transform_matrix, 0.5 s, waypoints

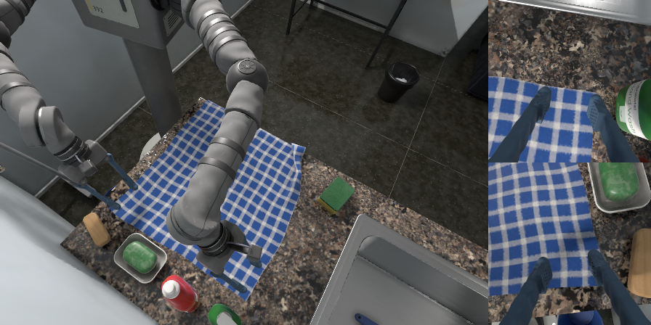R 578 278 56, 9 50 -86, 98 -19 -1, 50. L 645 662 59, 10 50 -86, 98 -22 -1, 50. Camera 744 660 774, -46 -14 -87, -36 93 4
right matrix: 0.174 0.981 0.087 0.578 0.847 -0.194 0.495 0.278 0.503 -0.012 -0.864 0.056; gripper: 0.050
left matrix: 0.192 0.976 0.104 0.645 0.836 -0.218 0.503 0.662 0.514 -0.010 -0.858 0.059; gripper: 0.050

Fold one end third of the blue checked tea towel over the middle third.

right matrix: 0.180 0.978 0.107 0.589 0.846 -0.209 0.491 0.276 0.502 0.002 -0.865 0.020
left matrix: 0.190 0.974 0.120 0.656 0.827 -0.224 0.516 0.661 0.530 0.001 -0.848 0.021
